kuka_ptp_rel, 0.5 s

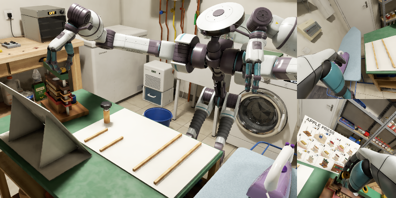R joints 141 69 -77 94 72 -90 42, 775 -515 267, -1 1 -100, 93 -36 -1, 22, tips 21 38 152, 34 80 155, 8 80 154. L joints 151 65 -70 136 91 -112 86, 514 252 286, 0 0 -100, -94 -34 0, 119, tips 21 14 152, 30 -130 154, 6 -130 154. Torso joints 280. Camera 1583 393 684, -78 -44 -44, -50 87 3

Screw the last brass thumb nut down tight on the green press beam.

R: PTP_REL {A1 0.66, A2 -6.50, A3 -2.38, A4 -1.71, A5 -10.37, A6 -18.97, A7 31.64}
R: GRIP(21.2)
R: SET_thumb({thumb_x -0.5, thumb_y -9.0, thumb_z 2.5})
R: SET_index({index_x 1.0, index_y 6.3, index_z 1.5})
R: SET_middle({middle_x -0.8, middle_y 4.0, middle_z 1.3})
L: PTP_REL {A1 -0.10, A2 -0.02, A3 -0.06, A4 0.25, A5 -0.03, A6 0.03, A7 0.25}
SET_torso({t1 2.1})
